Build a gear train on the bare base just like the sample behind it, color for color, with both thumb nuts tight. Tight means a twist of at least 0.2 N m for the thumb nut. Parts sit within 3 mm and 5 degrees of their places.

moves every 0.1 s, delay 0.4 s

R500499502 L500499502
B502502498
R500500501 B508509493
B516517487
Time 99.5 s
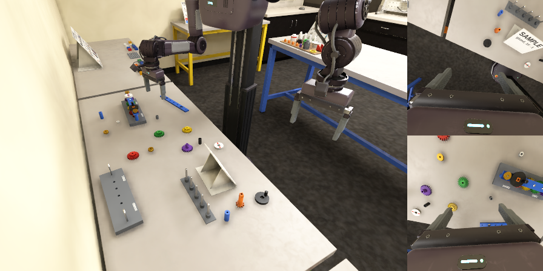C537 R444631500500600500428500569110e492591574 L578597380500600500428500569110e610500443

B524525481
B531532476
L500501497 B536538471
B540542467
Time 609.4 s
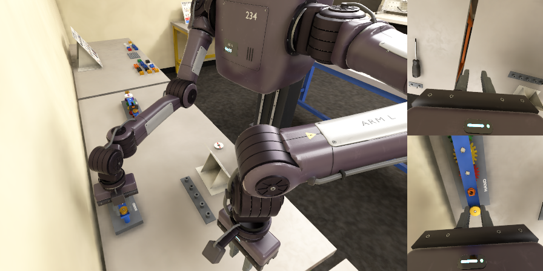C537 R438660357500600500591499540023e482595436 L520628305500600500440500580028e590537309

hold
R501499502500502500500
hold
hold
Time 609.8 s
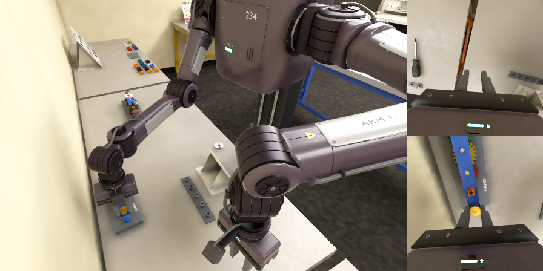C537 R438660357500600500592499539023e482595436 L520628305499600500440500580028e590537309

R500499502500502500500
hold
R500499502500502500500
hold
R500499502500502500500
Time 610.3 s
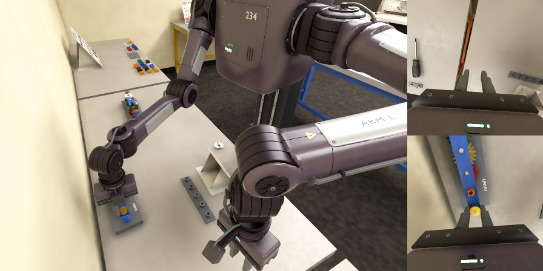C537 R438660357500600500592500538023e482595436 L520628305500600500440500580028e590537309

hold
R501499502500502500500
hold
R501499502500502500500
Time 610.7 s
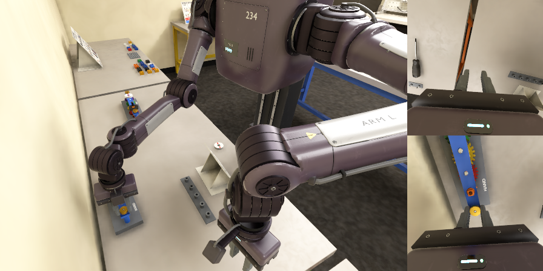C537 R438660357500600501593500537023e482595436 L520628305499600500440500580028e590537309

hold
R501499502500502500500
R501499502500503500500
R501499502500504499500
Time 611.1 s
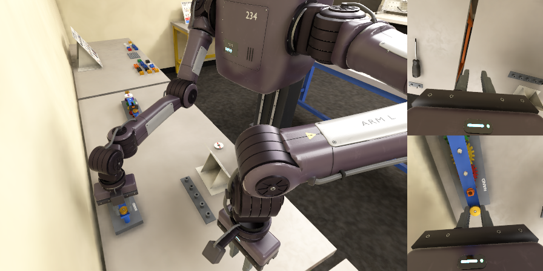C537 R438660357500600500593500536023e483595436 L520629305500600500440500580028e590537309

hold
R501499502500499500500
hold
hold
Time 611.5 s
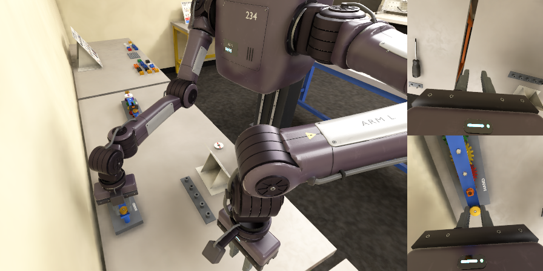C537 R438660357500600500594500534023e483595436 L520628305499600500440500580028e590537309

R501499502500500500500
hold
R501499502500500500515
R501499502500500500514
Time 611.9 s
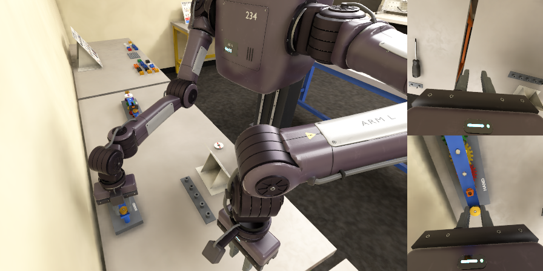C537 R438660357500600500594499534023e483595436 L520628305500600500440500580028e590537309

hold
hold
hold
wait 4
R500499501
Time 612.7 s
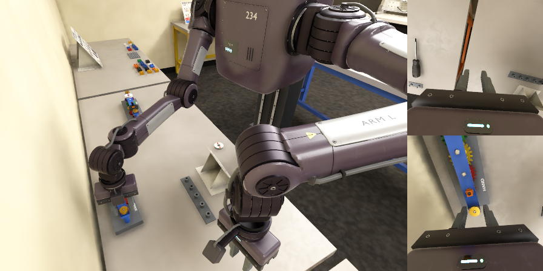C537 R439660357501600501594499534037e483596436 L520628305499600500440500580028e590537309

hold
R500499501
R500499501
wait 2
R500493502500498500500
R500487502500496500500
R500483503499493500500
R499483505500490500500
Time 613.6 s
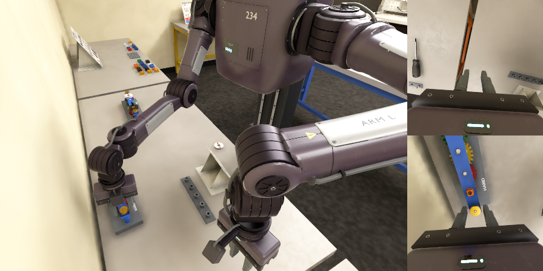C537 R438660357501600501594499534037e483595436 L520628305499600500440500580028e590537309

R495487510500488500500
R492492515500486500500
R490497519500484500500
R489499520500483500500
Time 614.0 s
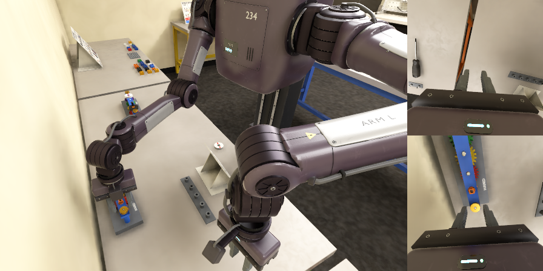C537 R438653358500600500590500543037e483596436 L520628305499600500440500580028e590537309

R490499520500483500500
R490499520500483500500
R489499520500483500500
R490499520500484500500
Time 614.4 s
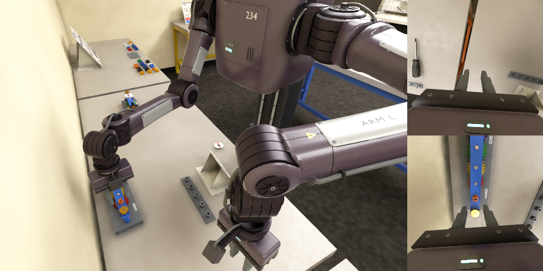C537 R434652365500600500577500564037e483598440 L520628305500600500440500580028e590537309

R490499520500484500500
R489500520500483500500
R489499520500483500500
R490499521500483500500
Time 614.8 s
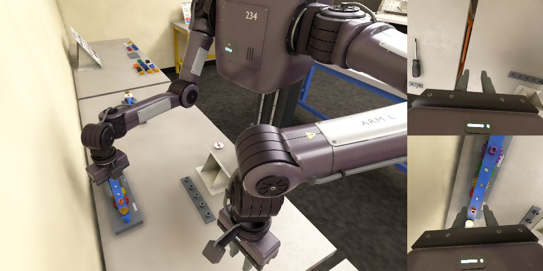C537 R429651373500600500558500582037e483600444 L520628305499600500440500580028e590537309

R490499521500483500500
R490499520500484500500
R490499520500484500500
R490500520500483500500e492497500
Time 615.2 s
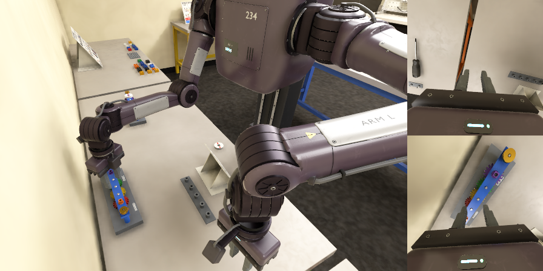C537 R425651381500600500537500593037e483600446 L520628305499600500440500580028e590537309

R489500520501483500500
R488499519501483500500
R489500520500483500500
R490500520500484500500
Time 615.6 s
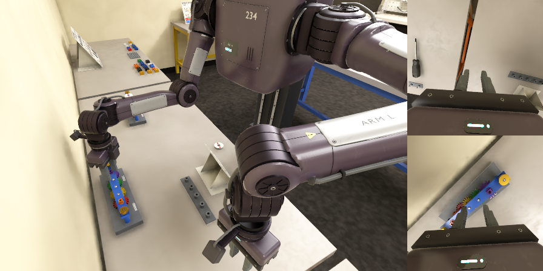C537 R419651390499600500509500600037e482601447 L520628305499600500440500580028e590537309

R490499520500484500500
R490498520500483500500
R491500519500484500500
R492504517500485500500
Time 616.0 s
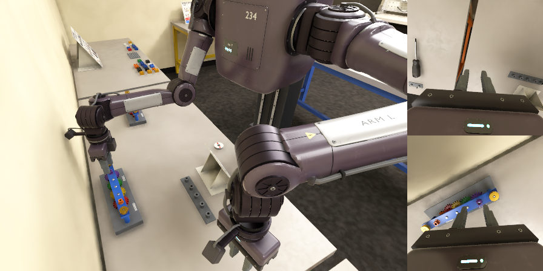C537 R414652399499600500482500598037e480601448 L520628305500600500440500580028e590537309

R494510513500487500500
R496514508500490500500
R499515504500494500500
R501512503500497500500
